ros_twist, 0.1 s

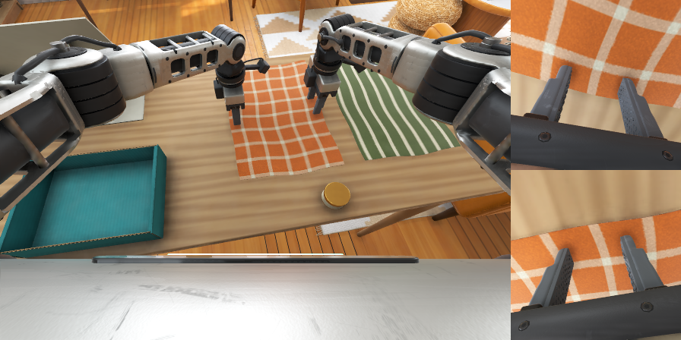R 586 -176 20, 0 0 -100, -99 -17 0, 50. L 546 58 19, 0 0 -100, -99 -17 0, 50. Base. Head 0 63. Camera 103 0 523, 45 0 -89, 0 -100 0

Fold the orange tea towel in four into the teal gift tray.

right_twist: {linear: {x: 0.000, y: 0.000, z: 0.000}, angular: {x: 0.00, y: 0.00, z: 0.00}}
right_gripper: {position: 0.050}
left_twist: {linear: {x: -0.005, y: -0.007, z: 0.003}, angular: {x: 0.00, y: 0.00, z: 0.00}}
left_gripper: {position: 0.050}
cmd_vel: {linear: {x: 0.000, y: 0.000}, angular: {z: 0.00}}
head: {pan: 0.00, tilt: 0.00}
